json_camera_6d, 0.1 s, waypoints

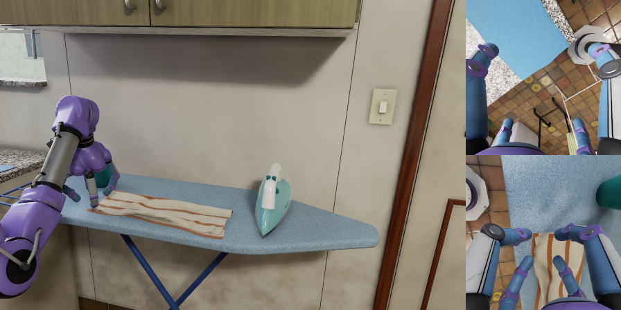R -430 117 963, -10 84 54, 87 -18 46, 62, tips 0 -41 179, 40 0 178, 0 41 179, -41 0 179. L -1117 -147 853, -3 95 30, 99 6 -11, 195, tips 0 110 179, 110 0 179, 0 -110 179, -110 0 179. Camera 1345, 3 -95 -30
{"right": {"position": [-0.430, 0.117, 0.963], "rotation": [-0.481, -0.515, 0.710, 0.871, -0.184, 0.456], "gripper": 0.062, "thumb": [0.000, -0.041, 0.179], "index": [0.040, 0.000, 0.178], "middle": [0.000, 0.041, 0.179], "ring": [-0.041, 0.000, 0.179]}, "left": {"position": [-1.117, -0.147, 0.853], "rotation": [0.125, -0.290, 0.949, 0.992, 0.064, -0.111], "gripper": 0.195, "thumb": [0.000, 0.110, 0.179], "index": [0.110, 0.000, 0.179], "middle": [0.000, -0.110, 0.179], "ring": [-0.110, 0.000, 0.179]}}

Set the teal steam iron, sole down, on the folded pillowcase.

{"right": {"position": [-0.429, 0.117, 0.961], "rotation": [-0.481, -0.513, 0.711, 0.870, -0.179, 0.459], "gripper": 0.063, "thumb": [0.000, -0.041, 0.179], "index": [0.040, 0.000, 0.178], "middle": [0.000, 0.040, 0.178], "ring": [-0.041, 0.000, 0.179]}, "left": {"position": [-1.117, -0.147, 0.853], "rotation": [0.125, -0.290, 0.949, 0.992, 0.066, -0.111], "gripper": 0.195, "thumb": [0.000, 0.110, 0.179], "index": [0.110, 0.000, 0.179], "middle": [0.000, -0.110, 0.179], "ring": [-0.110, 0.000, 0.179]}}
